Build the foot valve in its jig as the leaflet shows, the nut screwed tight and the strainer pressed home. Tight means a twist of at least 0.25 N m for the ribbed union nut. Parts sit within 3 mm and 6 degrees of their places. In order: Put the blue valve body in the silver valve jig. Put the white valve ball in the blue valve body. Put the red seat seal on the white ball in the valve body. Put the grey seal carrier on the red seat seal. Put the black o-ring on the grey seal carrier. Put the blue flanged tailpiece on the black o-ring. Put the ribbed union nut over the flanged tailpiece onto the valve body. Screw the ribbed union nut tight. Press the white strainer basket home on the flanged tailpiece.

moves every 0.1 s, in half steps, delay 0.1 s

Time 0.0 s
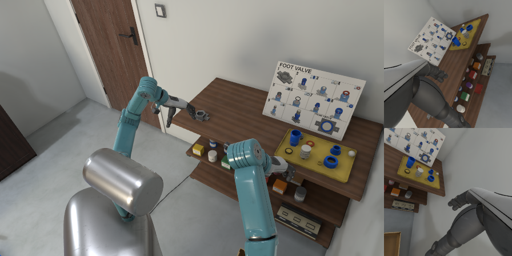C542 R544671371500600500593500537096t515488623i521606624m504606625e522663301 L472684466500600500407500463096t515512623i521394624m504394625e410691482

hold
B502502501
B507506505
B513511510
B520517515
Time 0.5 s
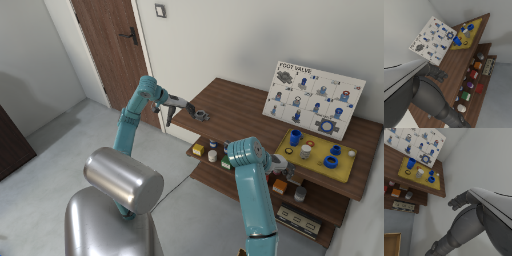C542 R546671376500600500592500538096t515488623i521606624m504606625e524663306 L472684470500600500408500461096t515512623i521394624m504394625e410691485

B526523519
B532528524
B537532528
B541536531
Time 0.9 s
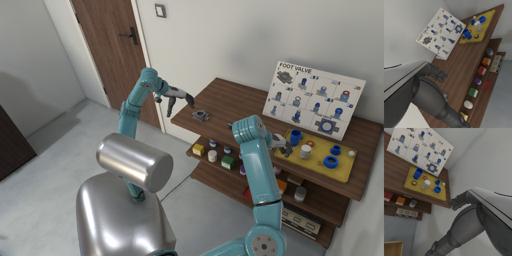C542 R550671398500600500590500544096t515488623i521606624m504606625e531664323 L471684487500600500410500456096t515512623i521394624m504394625e408691496

B545540534
B548543536
B550545538
B551546539
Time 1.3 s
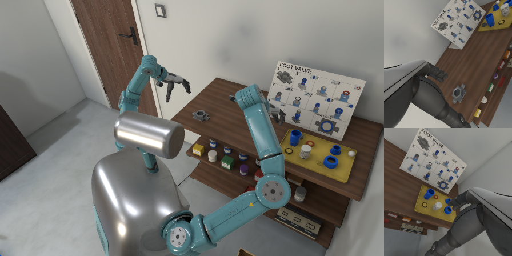C542 R555671437500600500585500553096t515488623i521606624m504606625e543663359 L466684518500600500415500447096t515512623i521394624m504394625e404691519

B552546539
B552546539
B550546538
B548544537
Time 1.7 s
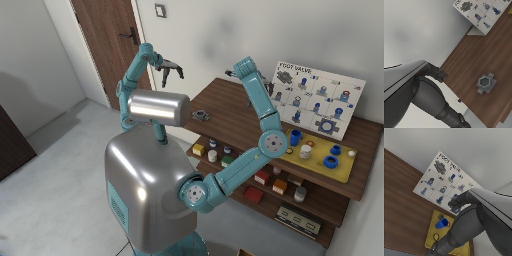C542 R555671482500600500578500563096t515488623i521606624m504606625e553663403 L458684552500600500422500437096t515512623i521394624m504394625e395691546

B546541535
B542537532
B538534529
B534529525
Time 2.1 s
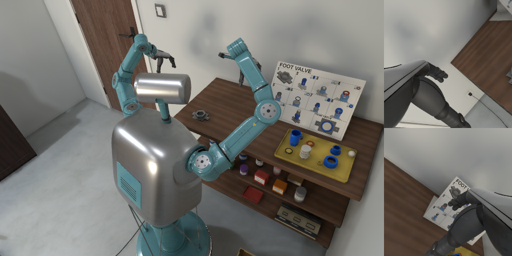C542 R550671521500600500571500570096t515488623i521606624m504606625e557663443 L447684580500600500429500429096t515512623i521394624m504394625e385691568

B528524521
B522519516
B516514512
B510508507
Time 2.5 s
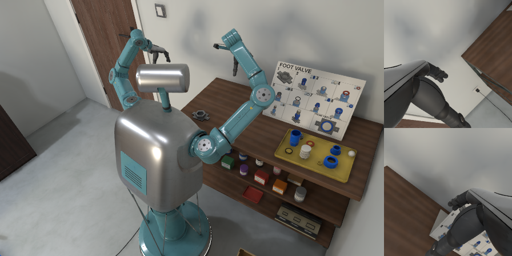C542 R546671543500600500567500574096t515488623i521606624m504606625e557663468 L439684595500600500433500425096t515512623i521394624m504394625e377691581

hold
hold
hold
hold
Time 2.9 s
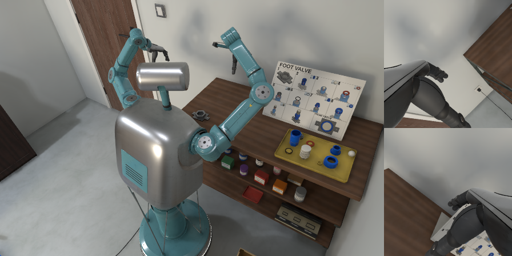C542 R546671545500600500566500575096t515488623i521606624m504606625e557663473 L438684597500600500434500425096t515512623i521394624m504394625e376691584

hold
hold
hold
hold
R515514485t500503501i500497501m500496500e515502476
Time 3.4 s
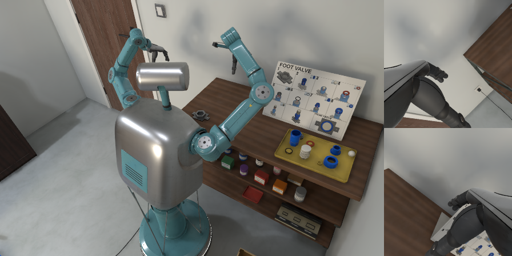C542 R546671545500600500566500575096t515488623i521606624m504606625e557663473 L438684597500600500434500425096t515512623i521394624m504394625e376691584

R531528465t500509501i500491501m500491500e529496445
R548540447500502500500t500511501i500489501m500488500e540498416
R556546437500506500500t500511500i500488500m500488500e540508410
R562550434500506502500t500511500i500490500m500489500e540526416
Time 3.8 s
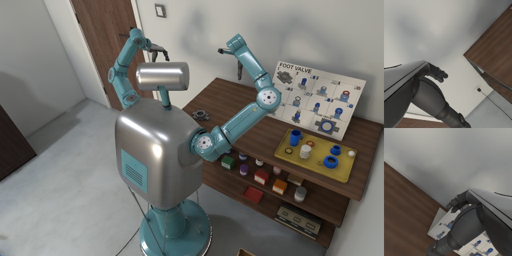C542 R553677537501600500567499574083t515498625i521595626m504596625e562663463 L438684597500600500434500425096t515512623i521394624m504394625e376691584

R564552435500506502500t500510501i500494501m500497500
R562552436500506500500t500502500i500499500m500499500
R559550432498506500500t500504500i500499500m500498500
R559552432498508500500t501518498i500489499m500492499
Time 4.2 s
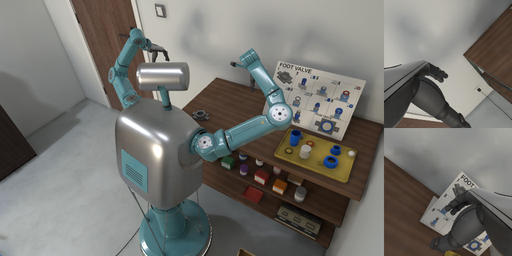C542 R566688523500600501570499571067t515507625i521588626m504590625e570671445 L438684597500600500434500425096t515512623i521394624m504394625e376691584

R562552434500508500500t500500499i500500499m500498500
R564552435500508500500t500496500i500501500m500499500
R564550434500508500500m500502500
R561552432498508500500i500501500
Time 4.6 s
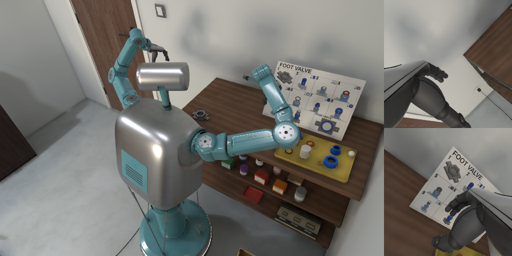C542 R579699509500600501574500567061t515510624i521586625m504586625e573680429 L438684597500600500434500425096t515512623i521394624m504394625e376691584

R561552430498508500500
R561550432500506500500
R561548432500506500500
R560548434500506500500
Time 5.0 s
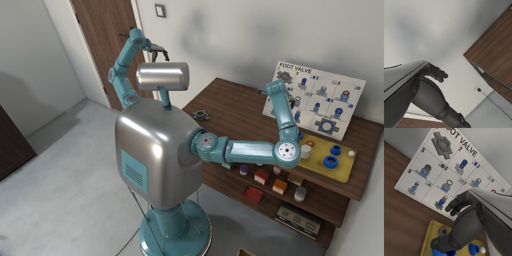C542 R592710495500600501577500563064t515508625i521586625m504586625e571688413 L438684597500600500434500425096t515512623i521394624m504394625e376691584

R557548439500506500500
R544546454
R526538470500502498500
R511522485
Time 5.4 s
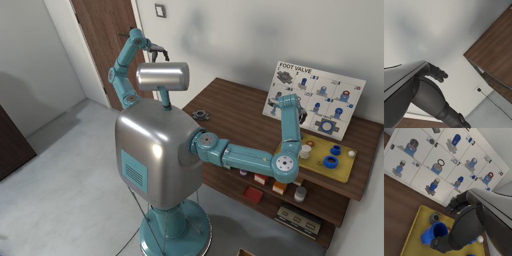C542 R602720483500600500580500561064t515508625i521586625m504586625e566693401 L438684597500600500434500425096t515512623i521394624m504394625e376691584

R503508495
hold
hold
R504516499
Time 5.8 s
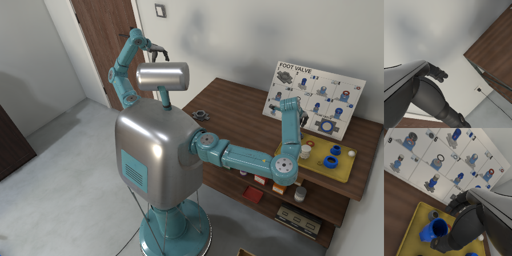C542 R603722482500600500580500560064t515508625i521586625m504586625e565694399 L438684597500600500434500425096t515512623i521394624m504394625e376691584

R507532496
R505542495
R502542498
R500536500
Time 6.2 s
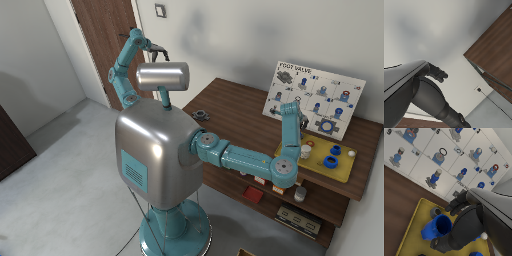C542 R604729481500600500580500560064t515508625i521586625m504586625e564695398 L438684597500600500434500425096t515512623i521394624m504394625e376691584

R500528500
R500518498
hold
hold
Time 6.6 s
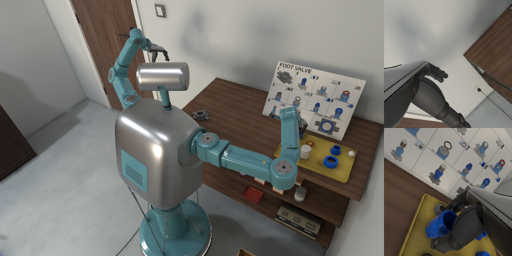C542 R604734481500600500580500560064t515508625i521586625m504586625e564696397 L438684597500600500434500425096t515512623i521394624m504394625e376691584

hold
Rt500504500i500495500m500495501
hold
Rt500504500i500495500m500495500
Rt500504500i500495500m500495500
Rt500504500i500495500m500495500
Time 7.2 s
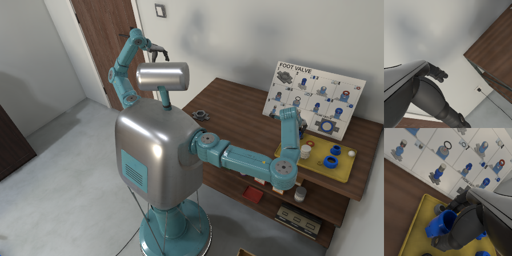C542 R604734481500600500580500560056t515511625i521582625m504582626e564696397 L438684597500600500434500425096t515512623i521394624m504394625e376691584

Rt500504500i500495500m500495500
Rt500504500i500495500m500495500
Rt500504500i500495500m500495500
Rt500504500i500495500m500495500
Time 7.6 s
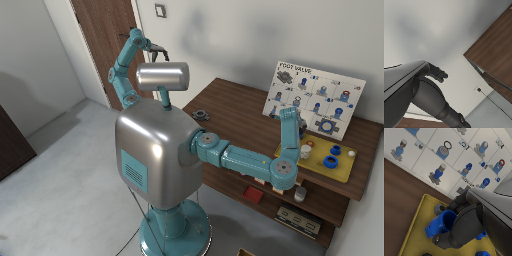C542 R604734481500600500580499560045t516515625i521576625m504576625e564696397 L438684597500600500434500425096t515512623i521394624m504394625e376691584

Rt500505500i500495500m500494500
R500490502t500503499i500498499m500499499
R500470502t500510498i500495499m500498499
R500452502t501517497i500492498m500496498
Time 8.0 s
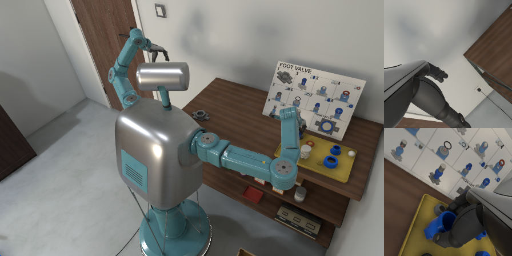C542 R604733481500600500580500560040t516517625i521572625m504572626e564696397 L438684597500600500434500425096t515512623i521394624m504394625e376691584

R498444500t501518497i500490498m500494498
R498456500t501518497i499489498m500493498
R500478500i499488498m500492498
hold
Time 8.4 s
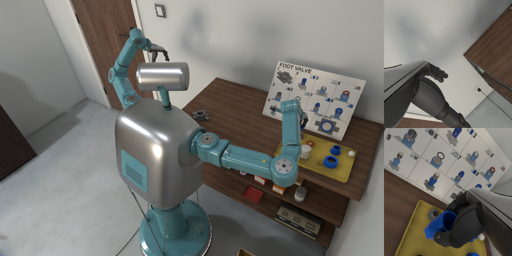C542 R604723482500600500580499560038t516519624i521572625m504573625e565694399 L438684597500600500434500425096t515512623i521394624m504394625e376691584

hold
hold
R477492515
R451486531500496500500
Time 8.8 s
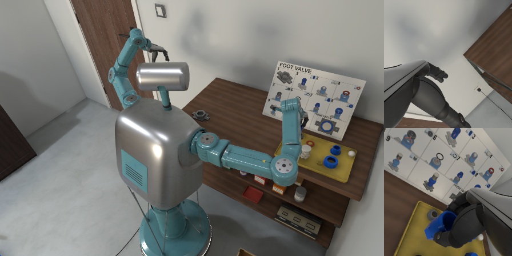C542 R604723482500600500580500560038t515519624i521571626m504572625e565694399 L438684597500600500434500425096t515512623i521394624m504394625e376691584

R424480547500486500500
R405476555500476500500e515484532
R394472561500466500500e516478539
R391472564500462502500
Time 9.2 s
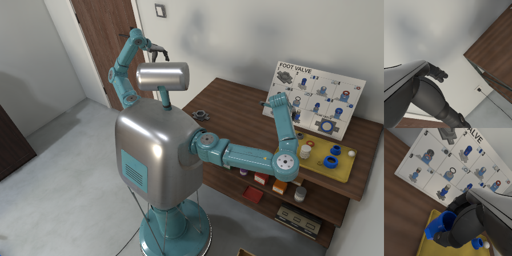C542 R590719490501600500574499568038t515519624i521571626m504572625e567693404 L438684597500600500434500425096t515512623i521394624m504394625e376691584

R389478566498458502500
R389480566498454502500
R389486564500452500500
R391492564502450502500e513484571
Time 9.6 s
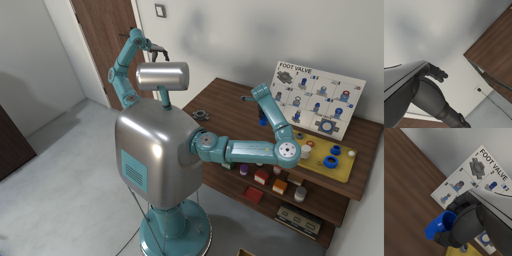C542 R566714504500600500550500587038t515519624i521571626m504572625e572689416 L438684597500600500434500425096t515512623i521394624m504394625e376691584

R393500563500450502500e510482576
R391502566500450502500e506484587
R389504566500450500500e502488596
R387506567500450502500e496492599
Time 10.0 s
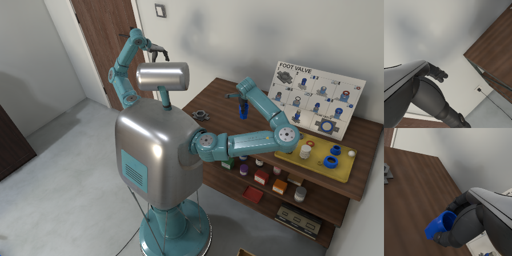C542 R543713518500600500516500599038t515519624i521571626m504572625e574685433 L438684597500600500434500425096t515512623i521394624m504394625e376691584

R387512565500452502500
R385518565502454502500
R383522563502458502500
R384522563500464500500
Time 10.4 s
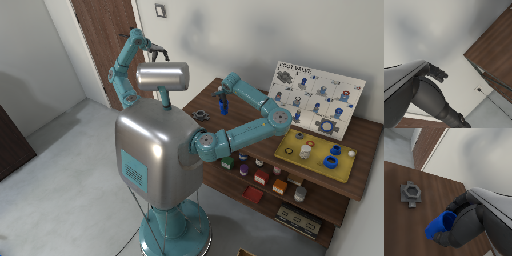C542 R519715532500600500480500598038t515519624i521571626m504572625e572684455 L438684597500600500434500425096t515512623i521394624m504394625e376691584

R390524562500468500500
R402524557502472502500e451506588
R429528543502480502500
R459530527502488500500
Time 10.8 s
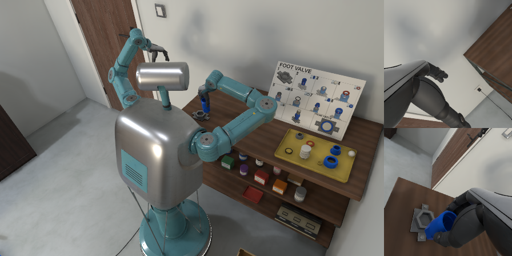C542 R494721546500600500455500589038t515519624i521571626m504572625e560686480 L438684597500600500434500425096t515512623i521394624m504394625e376691584

R482520514
hold
R500500500500500502500
hold
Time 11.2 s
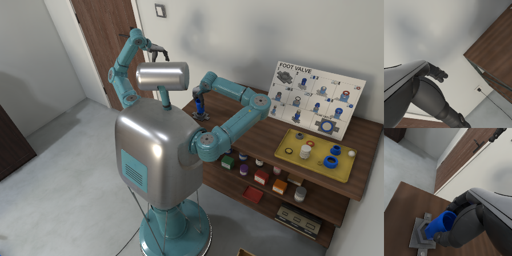C542 R490725548500600500452500588038t515519624i521571626m504572625e559687483 L438684597500600500434500425096t515512623i521394624m504394625e376691584

hold
R498508500500500502500
R496518501
R496526501500500502500
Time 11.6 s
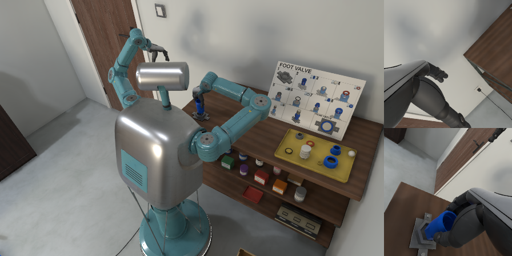C542 R490725548499600500452499588038t515519624i521571626m504572625e559688482 L438684597500600500434500425096t515512623i521394624m504394625e376691584

R498528498
R500528498
R500524498
R500514500
